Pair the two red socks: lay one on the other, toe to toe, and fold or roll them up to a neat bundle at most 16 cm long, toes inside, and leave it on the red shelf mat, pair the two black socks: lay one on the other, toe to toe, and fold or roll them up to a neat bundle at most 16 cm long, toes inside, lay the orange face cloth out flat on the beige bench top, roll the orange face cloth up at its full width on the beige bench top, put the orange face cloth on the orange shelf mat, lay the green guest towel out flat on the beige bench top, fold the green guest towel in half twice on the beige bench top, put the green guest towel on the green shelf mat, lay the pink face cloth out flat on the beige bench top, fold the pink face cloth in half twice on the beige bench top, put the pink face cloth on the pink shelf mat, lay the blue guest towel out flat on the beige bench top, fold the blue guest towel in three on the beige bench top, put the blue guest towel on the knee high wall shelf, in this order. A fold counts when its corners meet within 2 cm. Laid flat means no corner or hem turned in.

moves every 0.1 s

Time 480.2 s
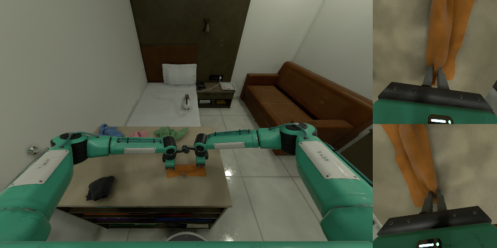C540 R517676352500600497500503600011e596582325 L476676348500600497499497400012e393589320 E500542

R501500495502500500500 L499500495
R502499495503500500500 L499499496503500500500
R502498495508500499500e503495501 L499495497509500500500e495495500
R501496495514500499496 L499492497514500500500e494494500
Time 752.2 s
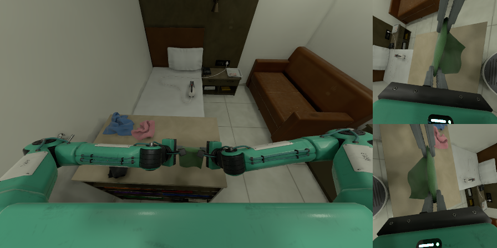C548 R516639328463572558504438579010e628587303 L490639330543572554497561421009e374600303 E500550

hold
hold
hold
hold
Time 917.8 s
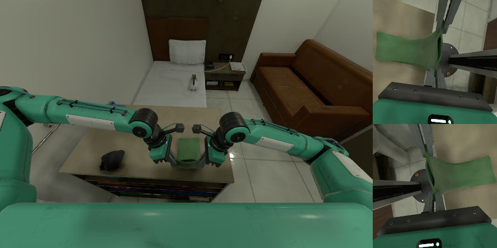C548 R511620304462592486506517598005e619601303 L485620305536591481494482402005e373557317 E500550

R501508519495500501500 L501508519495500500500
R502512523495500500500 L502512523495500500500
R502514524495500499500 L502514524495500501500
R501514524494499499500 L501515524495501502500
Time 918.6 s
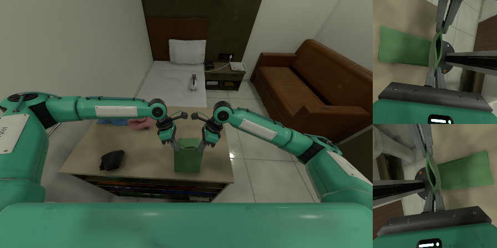C548 R512631324464588470506534594005e615602305 L486631325531588465494465406005e381564321 E500550

R502517522493499498500 L501517522493501503500e517511509
R501518522492499498500 L501518522492501502500e520513509
R501520521491499498500 L501519521491501502500e521515509
R501520520491499498500 L501520520491501503500
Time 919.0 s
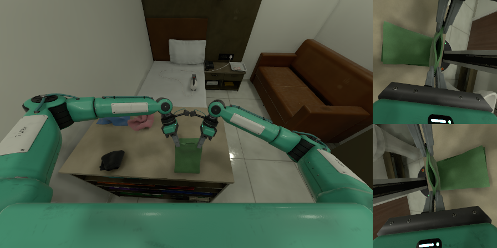C548 R513639332467585460505544590005e609604308 L487639334528585456494455411005e389570325 E500550

R501521519491499499500 L501521518492501503500
R501521518491499499500 L502521518492501503500
R501522516492499498500 L501523516492501503500
R502523515492499498500 L500524515492501503500
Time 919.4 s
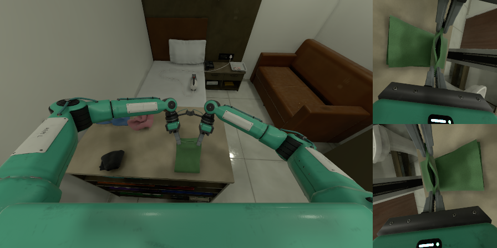C548 R513648341469579448504556583005e601607311 L488648342524579444495444418005e399577328 E500550

R501525515492499498500 L500524514492501502500
R501524513493499498500 L500523513493502502500
R501514507496499499500 L500514507496501502500
L500504501
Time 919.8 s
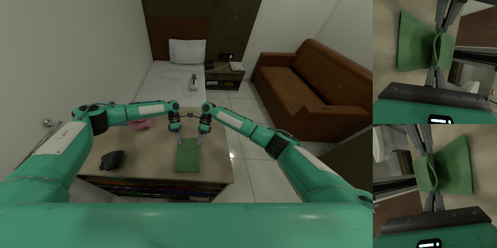C548 R514659347472573438504565576005e593609313 L488658348520573435495434425005e409584329 E500550

R500499498 Le504498502
hold
hold
hold
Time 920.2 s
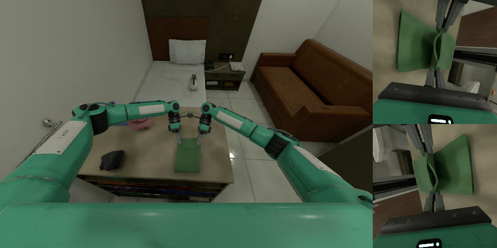C548 R514659347472574439504565576005e593609314 L488658349520573435495435425005e409583330 E500550

hold
hold
hold
hold
hold
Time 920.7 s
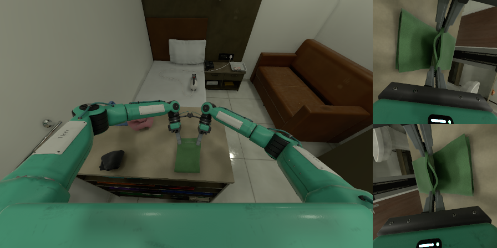C548 R514659347472574439504565576005e593609314 L488658348520573435495434425005e409583330 E500550

R500503507499500499500 L499503505499501500500
R500507513498499499500 L499507511499501501500
R499509516 L499510514499501501500
R500509515499499499500 L499510514499501501500
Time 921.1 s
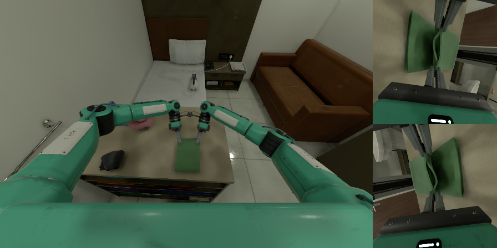C548 R513662353473572437504567574005e588608316 L488662353519572434495433426005e414585330 E500550

R500508514 L499508512
R500508513 L500507511
R500507512 L501508511
R501507512 L500508510
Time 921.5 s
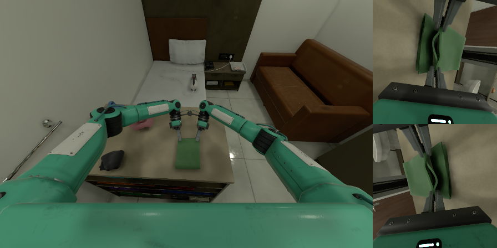C548 R513666359473572436504567574005e582607319 L488666359518572433495433426005e421588330 E500550

R501505508 L500505507
R501504504 L500503504
R500502502 L500502502
R500502502 L500502502
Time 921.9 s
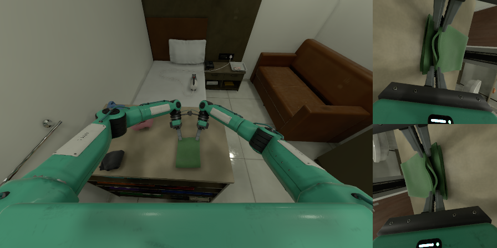C548 R514668361473573436504567574005e578607320 L488668361518572433495433426005e425590330 E500550

L499501501
R501500500 L499500500
hold
hold
R500499500 L500499500
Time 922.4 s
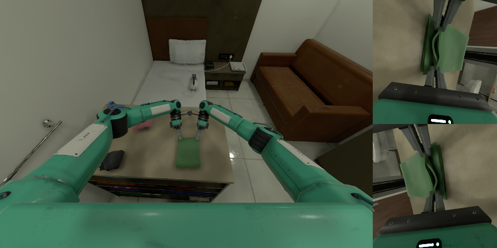C548 R514668362473573437504567574005e578607320 L488668362518572433495433426005e426590330 E500550

R500499501501500499500 L500499501501500501500
R500499501 L500499501
R500499501501500500500 L500499501501500500500
hold
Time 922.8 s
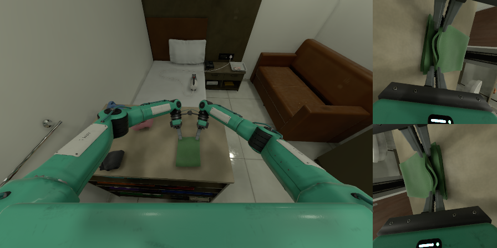C548 R514668363474573437505566575005e577606320 L488668363518573434495434425005e426590330 E500550

hold
hold
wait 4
R500497499501500500514 L499497499501500500515
R500496499501500500513 L499496499501500500513
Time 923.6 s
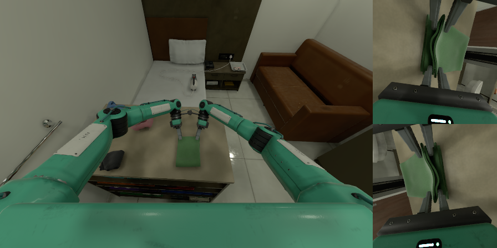C548 R514668363474574438504565576019e578606320 L488668363518574435496435425019e426589330 E500550

R500495499 L499495498
R500495499 L500495499
R500496502 L500496502
R500498505502500500500 L500498505502500500500e510497502
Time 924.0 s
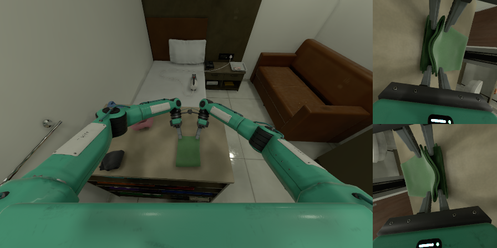C548 R514667364474574438504565576018e578606320 L488666364518574435495435424018e425589331 E500550

R501499507 L500499507e510496502
R501499507503500500504 L501498508503500500504
R500498508504500500500 L501498508504500500500
R500497509504500499500 L500497509505500499500
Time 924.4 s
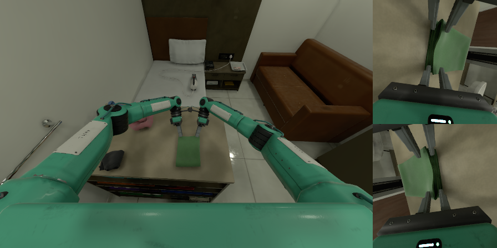C548 R514666368474577442505561579022e577604321 L488666368518577439495439421022e427586331 E500550

R500498509504500499500 L500499509505500499500
R500497509506500500515e497492505 L500498509505500500515
R500491507510500500500e511492502 L501490507509500500500
R501483503514500499516 L500482504513500499516
